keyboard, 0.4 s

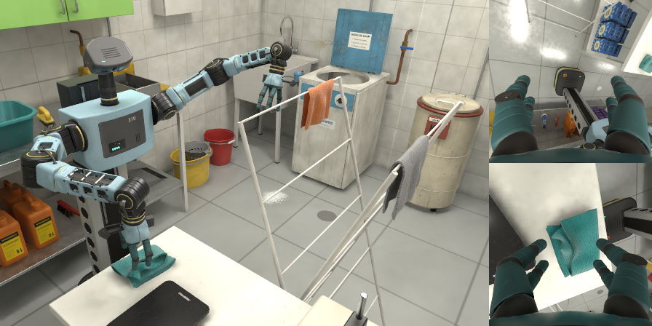R -292 754 845, -10 99 12, -52 -15 84, 70, tips 18 -42 131, 19 45 131, -19 45 131, -19 -44 131. L 108 546 1483, -19 94 -28, -40 -33 -85, 112, tips 19 66 131, 19 -66 131, -19 -66 131, -19 66 131. Camera 1701, 1 48 88, 100 -2 0

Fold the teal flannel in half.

R> d10 r1 s4 k3 e15 l1 x16 thumb 0 3 0 index 0 -5 0 middle 0 -5 0 ring 0 5 0
